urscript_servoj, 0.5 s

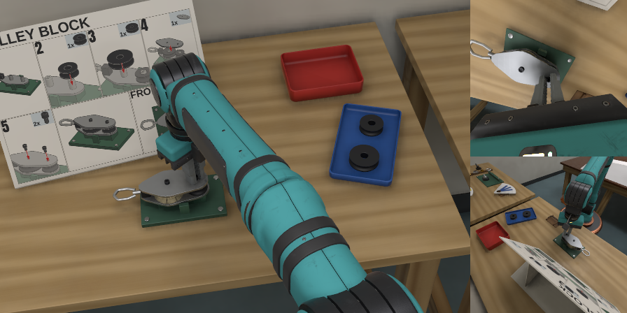R joints 48 11 91 0 77 162, 534 -528 913, 0 0 -100, -50 -87 0, 9. Base. Camera 154 231 1877, 25 -63 -74, -95 -30 -6
servoj([0.8407, 0.1946, 1.5941, 0.0015, 1.3457, 2.8251])
rq_move(235)
set_base([0.000, 0.000, 0.0000])

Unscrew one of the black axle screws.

servoj([0.8399, 0.1925, 1.5957, -0.0005, 1.3463, 1.6300])
rq_move(255)
set_base([0.000, 0.000, -0.0003])
